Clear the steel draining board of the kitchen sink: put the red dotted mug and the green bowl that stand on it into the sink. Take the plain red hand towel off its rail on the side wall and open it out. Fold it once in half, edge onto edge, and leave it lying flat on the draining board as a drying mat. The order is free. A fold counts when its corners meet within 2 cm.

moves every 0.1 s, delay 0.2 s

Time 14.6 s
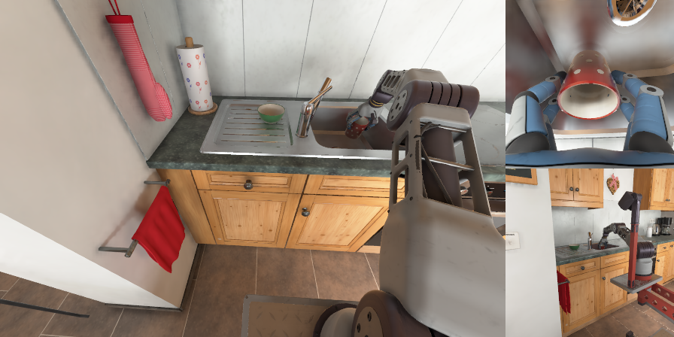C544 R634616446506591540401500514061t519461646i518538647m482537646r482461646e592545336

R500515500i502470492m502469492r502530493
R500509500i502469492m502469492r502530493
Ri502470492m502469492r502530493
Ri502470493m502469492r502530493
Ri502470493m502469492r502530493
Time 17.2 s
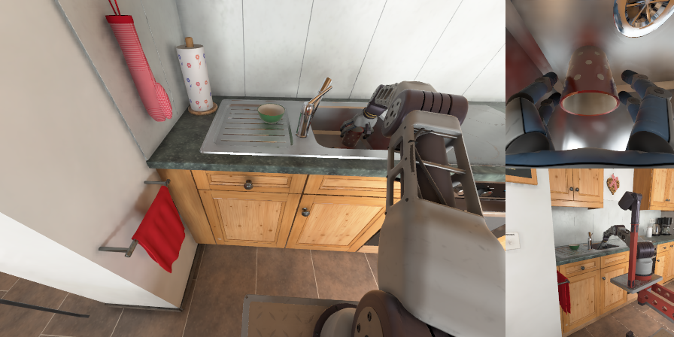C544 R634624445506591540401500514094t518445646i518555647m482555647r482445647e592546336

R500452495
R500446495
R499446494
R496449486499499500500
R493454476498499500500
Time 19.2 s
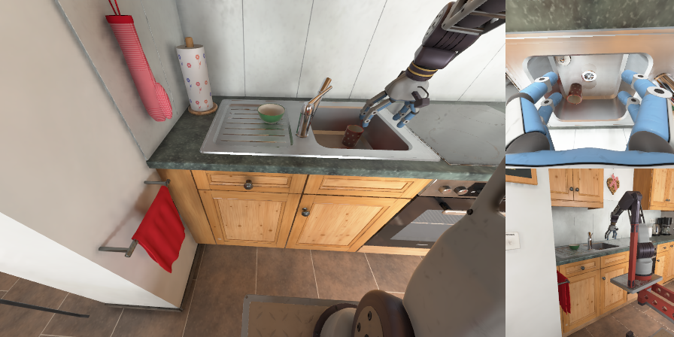C544 R604570378502597523400500505094t518445646i518555647m482555647r482445647e566477282

R444497499
R444498501
R445498501
R444498501
R444498502
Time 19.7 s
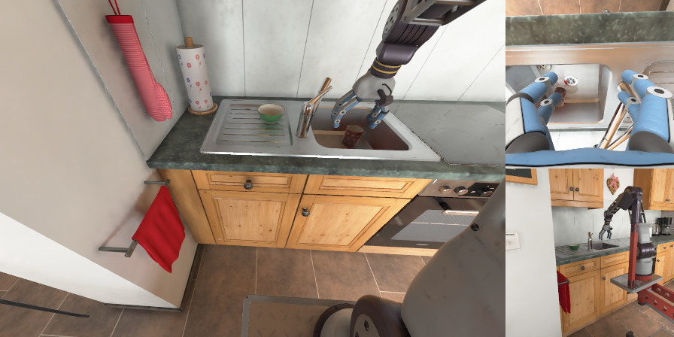C544 R576568375502598521400501505094t518445646i518555647m482555647r482445647e556474276

R444497501
R445498501
R444498501
R445498503
R446499509
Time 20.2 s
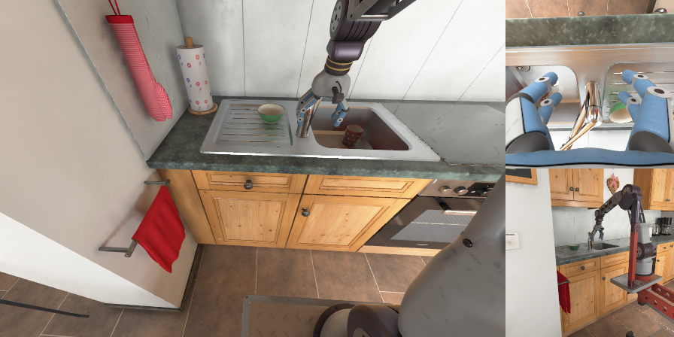C544 R547567376502598521400501505094t518445646i518555647m482555647r482445647e548474275

R451501518499499501500
R462504531
R475507543499500501500
R489509552498500501500
R498510555
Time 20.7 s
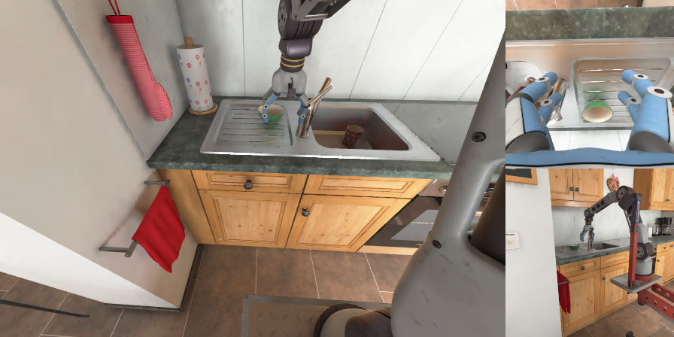C544 R523568385501598520400500504094t518445646i518555647m482555647r482445647e540479288

R503510555499500500500
R503510555499500500500
R504510555499500500500
R504510555499500500500
R503509551499500500500
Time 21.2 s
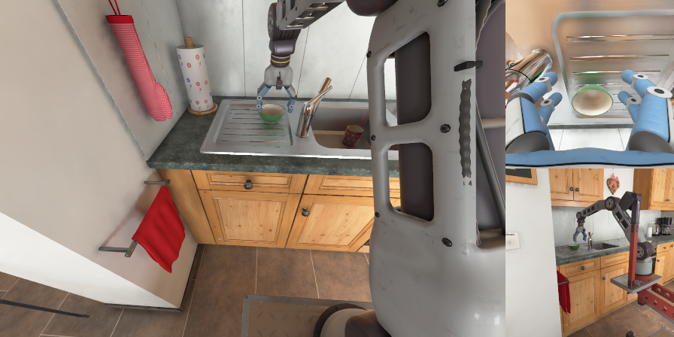C544 R523572413501599516400500505094t518445646i518555647m482555647r482445647e537497314

R502508547
R502506536500500501500
R502504526
R501501514
hold
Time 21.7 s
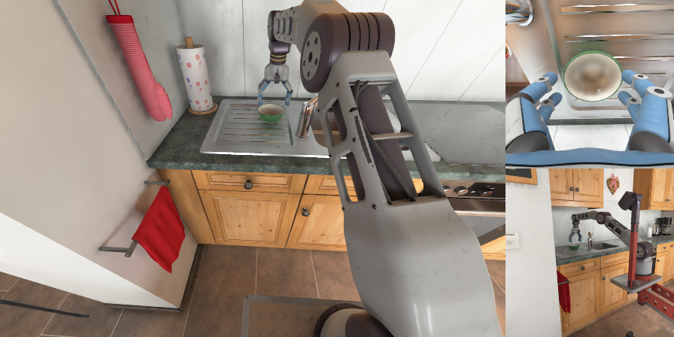C544 R524577436500599514400500505094t518445646i518555647m482555647r482445647e537524335

hold
hold
Rm500501500
Rt500492499i500508499m500508499r500492499
Rt500478496i500523495m500524495r500476495
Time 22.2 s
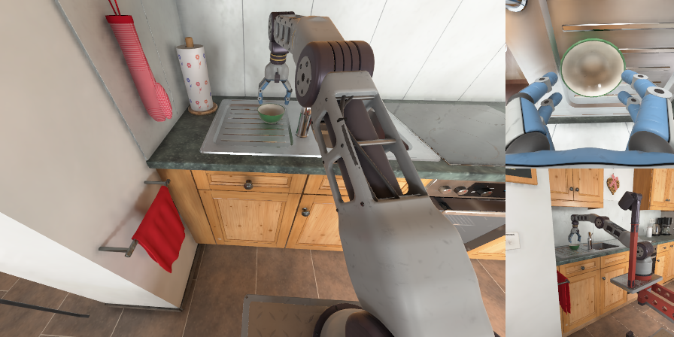C544 R524577438500599514400500505094t518445646i518555647m482555647r482445647e536526337

Rt500464487i500537488m500537488r500463488
Rt500463482i500539483m500537484r500463484
Ri500527485m500527485r500474485
Ri500513491m500514491
hold
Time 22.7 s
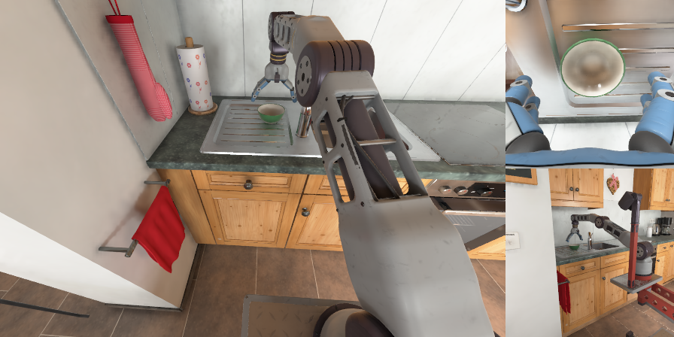C544 R524577438500599514400500505126t518409635i518598632m482597633r482403633e536526337

Rr500497498
hold
R500502500t500501501i500498501m500498502r500503502
R497512500499500499500t500505504i500494504m500494504r500508505
R495523500t500508507i500491506m500490506r500512508
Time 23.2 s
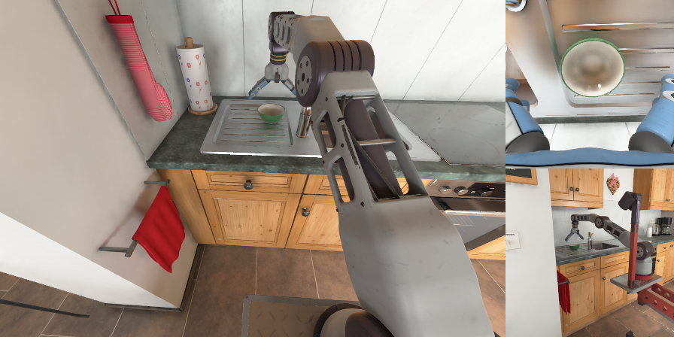C544 R524577438500599514400500505126t518399628i518602629m482602629r482399629e536526337

R495530501t500511508i500489507m500488507r500512508
R498528502t500507505i500488507m500489506r500510506
R499526503t500506504i500491505m500495503r500502501
R500521503t500504503i500498502m500497503r500503502
R501512502i500498502m500497503
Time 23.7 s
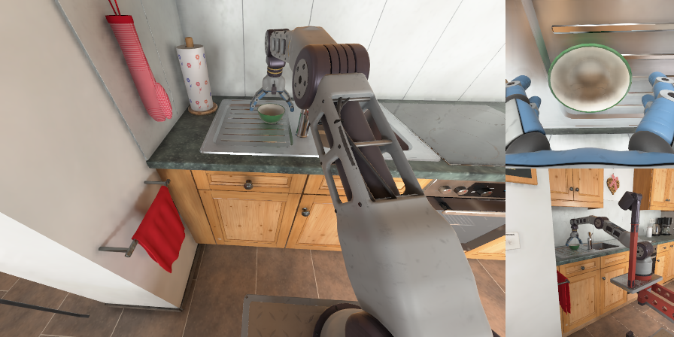C544 R522590439501599513400501505126t518411636i518587638m482588637r482414639e535528337

Rt500500501i500501499m500499500r500501500
R500500500t500504502i500491504m500491504r500508504
Rt500501501i500499501m500499501r500500501
Rt500502501i500499501m500498501r500501501
Ri500503499m500502499
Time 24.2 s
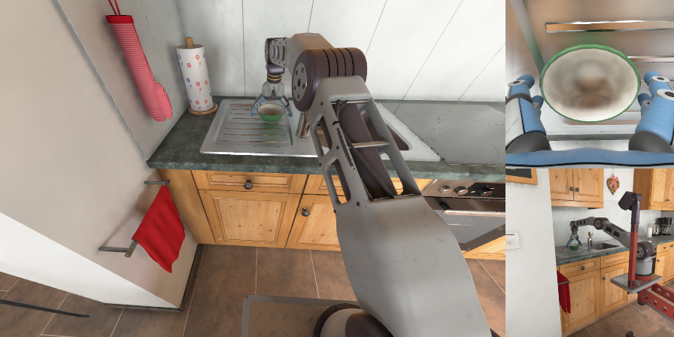C544 R522593440501599513400500505126t518415640i518582641m482583641r482418641e535529338

Rt500504503i500498502m500497502r500504502
Rt500504503i500496503r500505503
Rt500505503i500494504m500497503
Rt500504503i500493504m500496503r500504503
Rt500504502i500493503m500495503r500504502
Rt500503502i500493503m500493504r500505503
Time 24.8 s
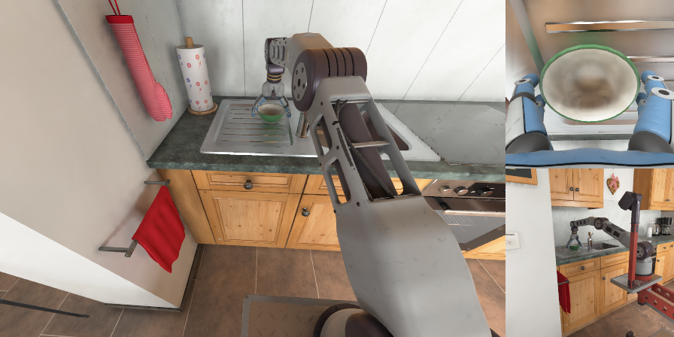C544 R522593440501599514400500505126t518420643i518580643m482581643r482421644e535529338

Rt500503502m500493503r500506502
Rt500503502i500497501m500493502
Rt500504501i500499500m500494500r500504500
Rt500499499m500501500r500505500
Rm500502500r500505500
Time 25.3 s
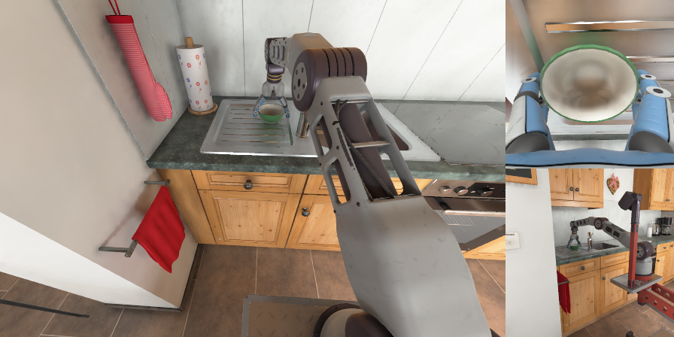C544 R522593440501599514400500505126t518425646i518573646m482572647r482428647e535529338

Rt500498499r500505500
Rt500508503i500491503m500490503r500507502
Rt500516505i500480505m500479505r500517504
Rt500522506i500471506m500469505r500527505
Ri500473505r500527504
hold
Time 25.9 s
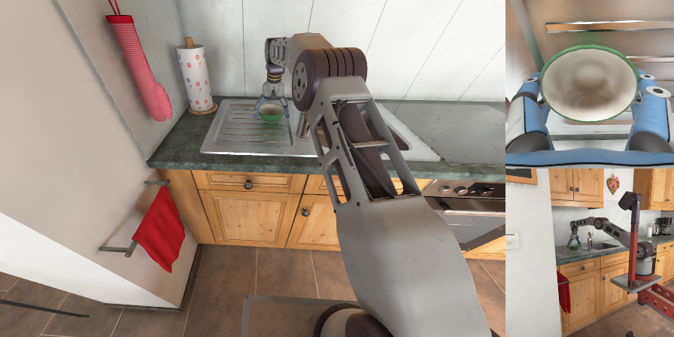C544 R522593440501599514400500505124t518428647i518569647m482569648r482435647e535529338

Rm500476504r500524503
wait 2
R500489498
R500476495
R500465489
R499467481
R499475468
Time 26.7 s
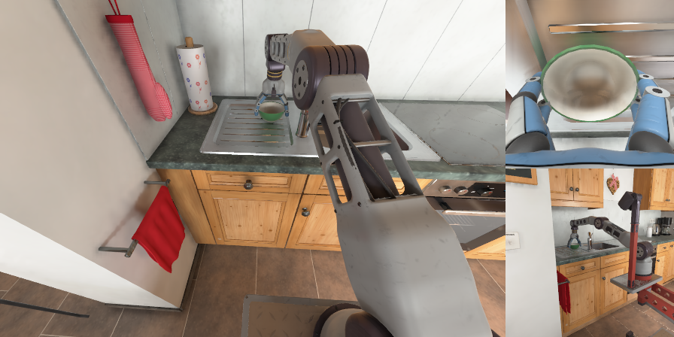C544 R522587438501599513400500505122t519429647i518567647m482567647r482437647e536525336

R499486456
R500494447
R499497443
R499498442
R499498442
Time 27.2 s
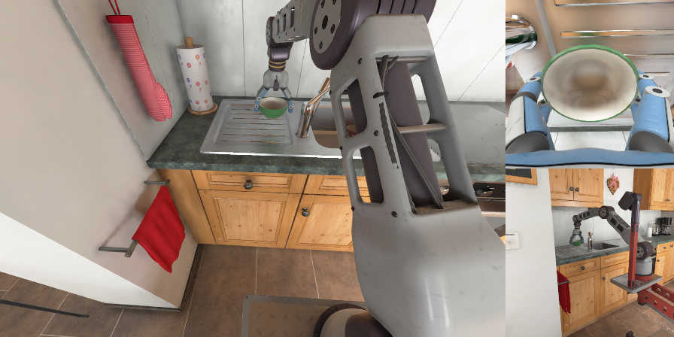C544 R522579418501599514400500505122t519429647i518567647m482567647r482437647e537498315

R502498442
R505498443
R515498447
R528498453
R542498466
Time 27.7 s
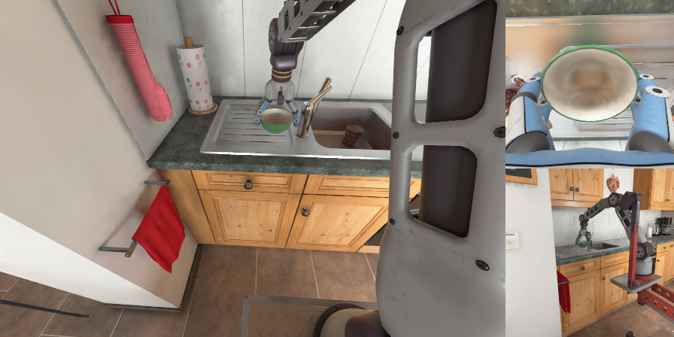C544 R523578388501599514400500505122t519429647i518567647m482567647r482437647e540481291

R550499479
R556500489
R558499494
R558499497
R557499498
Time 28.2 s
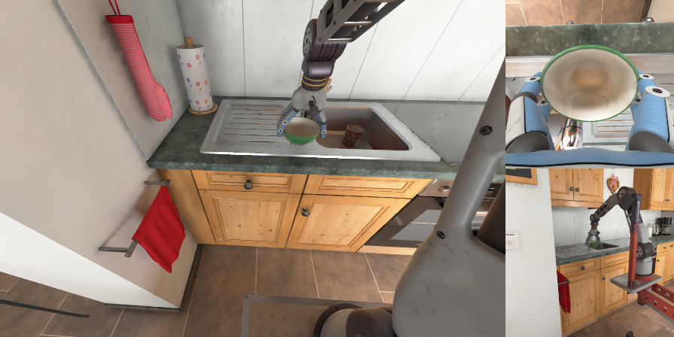C544 R547578375501599514400500504122t519429647i518567647m482567647r482437647e549476281

R557500502
R557500507
R554501516
R550502525t499516504m501475505
R544503535
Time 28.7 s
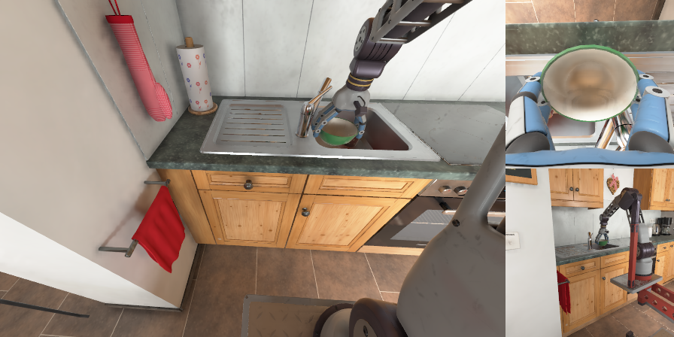C544 R576578376501599513400500504122t519429647i518567647m482567647r482437647e559478285

R538504542
R532504548501500500500
R530505550
R527507549
R526513547
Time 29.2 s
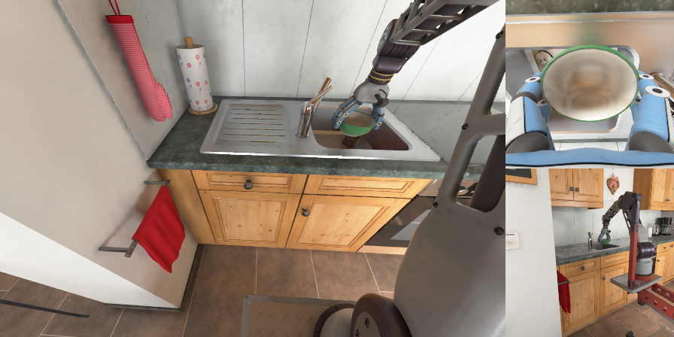C544 R597580397500599513400500504122t518429647i518567647m482567647r482437647e570491305

R522522541
R518533533
R511541522
R506545513
R501546506
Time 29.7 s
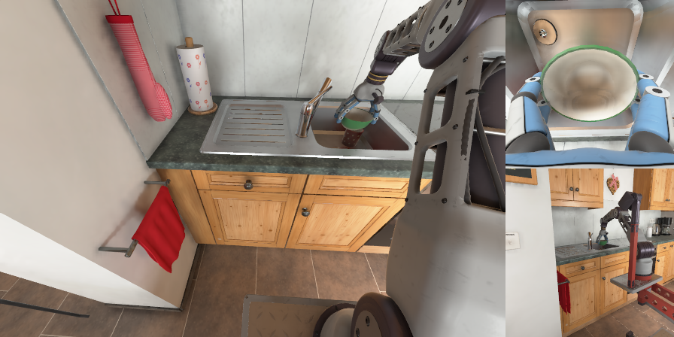C544 R608591417500599513400500505122t518429647i518567647m482567647r482437647e578511323

R500547503
R499545502
R500541502
R500533502
R500525501
